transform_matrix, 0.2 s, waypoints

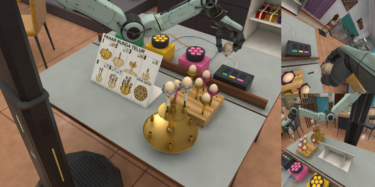R 698 -459 371, -14 -22 -97, 83 -56 0, 50, tips 19 20 149, 31 90 150, 8 89 150, -14 51 67. Base. Camera -371 -978 1060, 52 54 -66, 72 -69 0
matrix: 0.537 0.831 -0.142 0.698 0.803 -0.556 -0.215 -0.459 -0.258 0.001 -0.966 0.371; gripper: 0.050; thumb: 0.019 0.020 0.149; index: 0.031 0.090 0.150; middle: 0.008 0.089 0.150; ring: -0.014 0.051 0.067
base: 0.000 0.000 0.000

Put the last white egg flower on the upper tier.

matrix: 0.539 0.830 -0.144 0.696 0.802 -0.558 -0.214 -0.458 -0.258 0.000 -0.966 0.373; gripper: 0.036; thumb: 0.021 0.036 0.147; index: 0.030 0.081 0.149; middle: 0.008 0.081 0.148
